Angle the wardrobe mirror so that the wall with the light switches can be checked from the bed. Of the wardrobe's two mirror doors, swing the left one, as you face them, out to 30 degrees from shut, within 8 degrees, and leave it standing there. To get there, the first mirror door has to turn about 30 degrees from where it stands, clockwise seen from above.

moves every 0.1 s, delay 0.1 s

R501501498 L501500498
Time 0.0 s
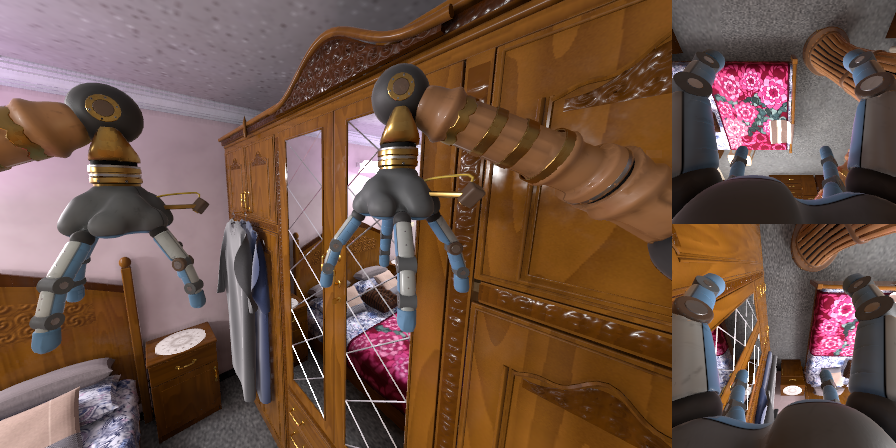C509 R518536338500600500400500508195t500390679i609500679m500609679r391500679e605515309 L411542337500600500600500492195t500610679i610500679m500390679r390500679e346522273

Li503500499r497500499
Li513500495r487500495
R502500498 Li523500489r477500489
Li529500483r471500483
Li523500484r477500484
Li512500490
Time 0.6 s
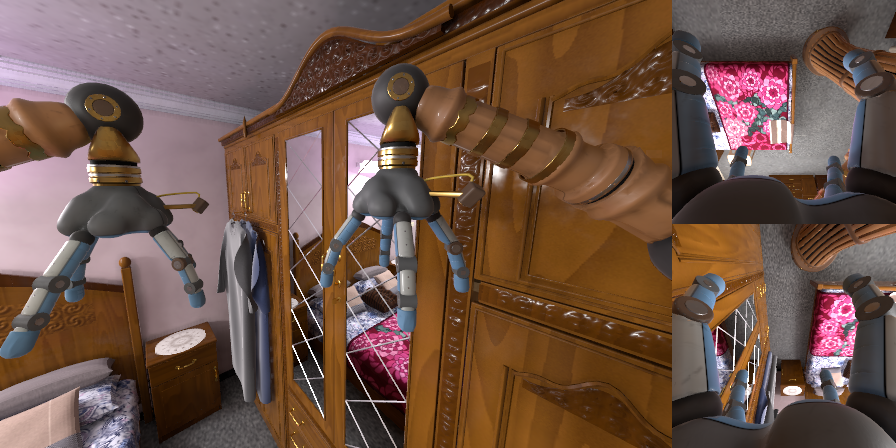C509 R518536338500600500400500508195t500390679i609500679m500609679r391500679e605515309 L411542337500600500600500492195t500610679i637500665m500390679r363500665e346522273

Li505500495r495500495
Li505500496r496500496
Li505500495m500501500
L503502501502501499500t500494500m500506500r496500496
L504504506505502498500t500488500m500512500r496500496
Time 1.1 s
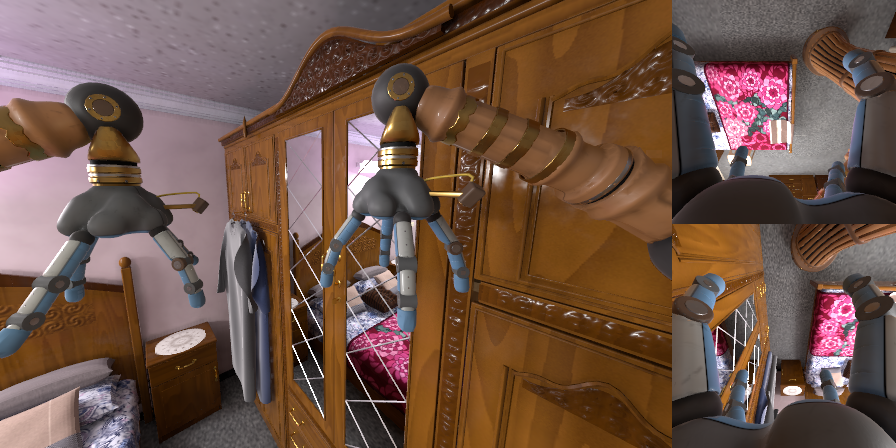C509 R518536338500600500400500508195t500390679i609500679m500609679r391500679e605515309 L411542337500600500600500492195t500609679i642500661m500391679r358500661e346522273

L507506514508503496500t500488500m500512500
L510510524512505494500t500491500m500511500
L512513534514506493500t500494500m500511500
L514515541514506493500t500495500m500511500
L516516544514506493500t500495500m500511500
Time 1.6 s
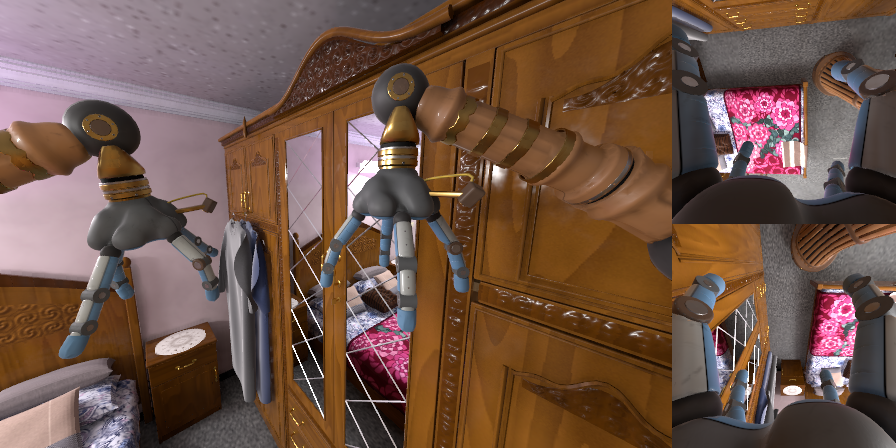C509 R518536338500600500400500508195t500390679i609500679m500609679r391500679e605515309 L416547351511598519598493483163t500593679i640500663m500410679r359500662e343531277

L516517544514505493500t500493500m500511500
L517517543514505493500t500492500m500511500
L517516543515506493500t500492500m500512500
L516516543515506493500t500492500m500512500
L516516544515506492500t500492500m500512500
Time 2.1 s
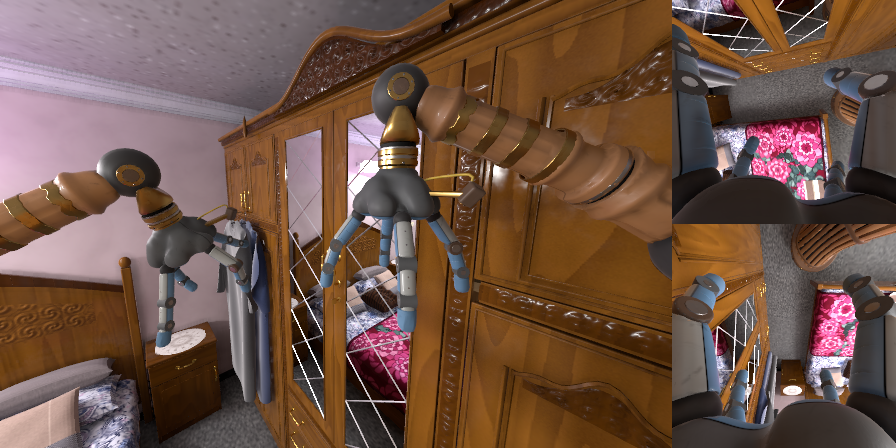C509 R518536338500600500400500508195t500390679i609500679m500609679r391500679e605515309 L425556377526588540594486469135t500582679i640500663m500427679r359500662e341547289

R501501498 L516517545515506492500t500492500m500512500
L516517544515505493500t500492500m500512500
L516517544515505493500t500492500m500512500
L517517544515506493500t500489500m500512500
L517517544515505493500t500488500m500513500
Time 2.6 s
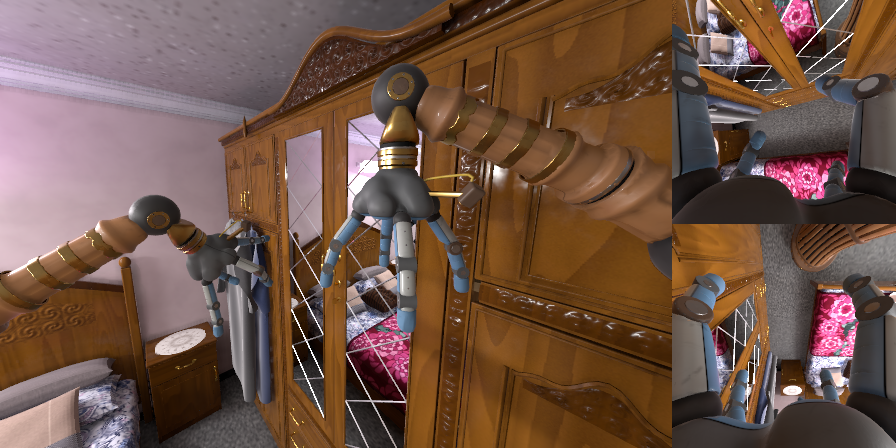C509 R518536338500600500400500508195t500390679i609500679m500609679r391500679e605515309 L434564403542571556588484455104t500569679i640500663m500445679r359500662e342567299

L517516544515505492500t500488500m500513500
L517517545515505492500t500487500m500513500
L517517545515505493500t500487500m500513500
L518517545515505493500t500487500m500506500
L518517544515505492500t500487499m500506499
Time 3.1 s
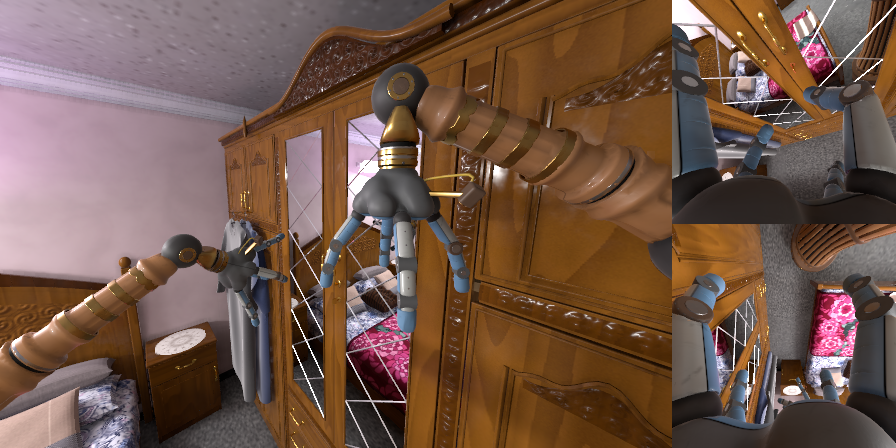C509 R518536338500600500400500508195t500390679i609500679m500609679r391500679e605515308 L443572429557548567580486442064t500548679i640500663m500464679r359500662e349589309

L518517544514505492500t500487499
L519516545514505493500t500497499i505500495m500507498
L520516545515505493500t500489495i503500498m500521491r498500498
L521516544515505492500t500497500i506500495m500500501r495500495
L520514542515505492500t500499502
